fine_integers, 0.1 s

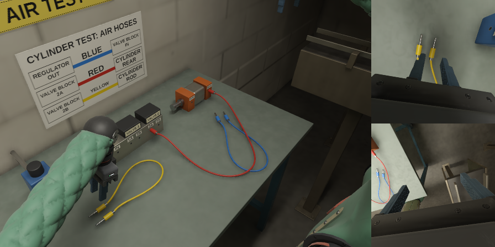R 738 -623 375, 0 1 -100, 0 -100 -1, 110. L 650 368 83, -2 26 -97, 100 9 0, 33. Camera 102 510 783, 57 -50 -65, -66 -75 0
73847,-62284,37532,-31364,-9,-36,11000,64973,36766,8309,-19801,-21709,-2605,3266

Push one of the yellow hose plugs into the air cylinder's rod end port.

73954,-62279,37487,-31356,-29,-51,11000,65010,36800,7076,-19771,-21711,-2620,3266
